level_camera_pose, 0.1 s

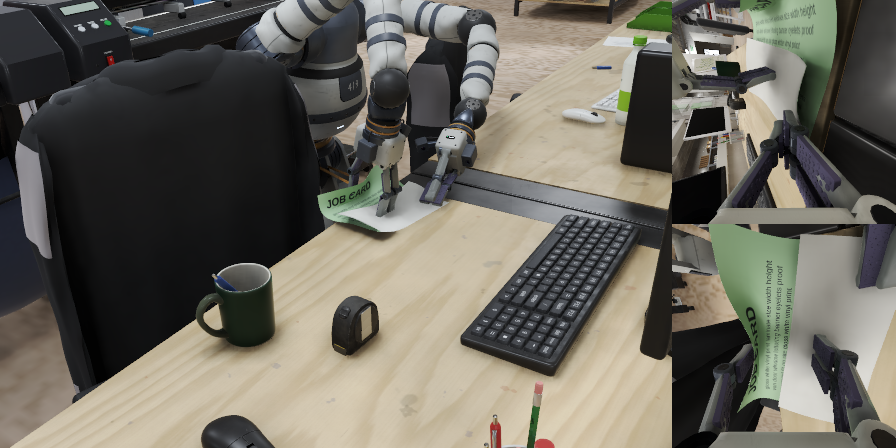R 40 568 1194, -17 97 15, 74 23 -64, 72. L 165 577 1205, -44 45 -78, 21 89 40, 0. Camera 594, -2 46 89, 100 4 0
R510642548483597515574523436072 L541644551456545422521589540000

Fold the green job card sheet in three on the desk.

R510643549482597516573524436071 L542645551457546422521589540000
